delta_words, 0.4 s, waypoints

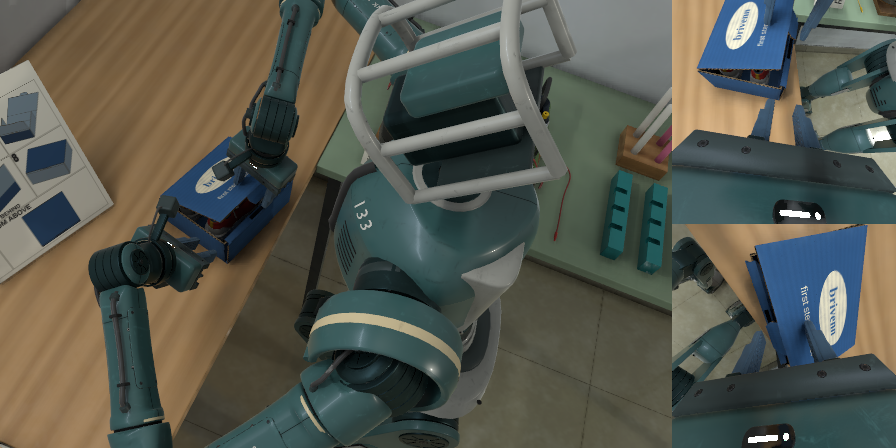R -25 911 661, -13 99 9, -80 -16 57, 55. L -101 902 523, 41 70 58, 82 0 -58, 27. Base. Camera 1838, 11 83 55, 99 -13 0

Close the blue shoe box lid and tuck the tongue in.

R right 5 down 15 near 3 open 1 L right 0 B500500500
